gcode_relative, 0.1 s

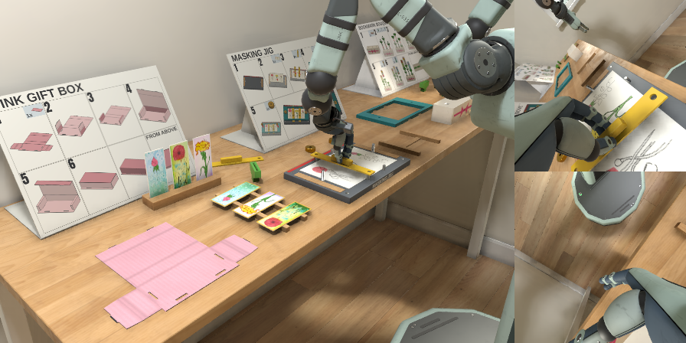R 339 -273 121, 0 -93 -37, 0 37 -93, 81, tips 12 -10 103, 20 89 104, 5 90 105, -8 34 55. L 301 326 52, -3 -4 -100, -39 92 -3, 7, tips 12 -29 104, 20 -48 106, 6 -49 104, -8 -36 46. Base. Camera -576 1011 531, 81 -41 -43, -45 -89 0

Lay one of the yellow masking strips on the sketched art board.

T1 G91 G1 X0.0 Y0.0 Z0.0 A0.0 B0.0 C0.0 S80.1
T2 G91 G1 X0.2 Y-0.1 Z-3.4 A0.0 B0.0 C0.0 S0.0
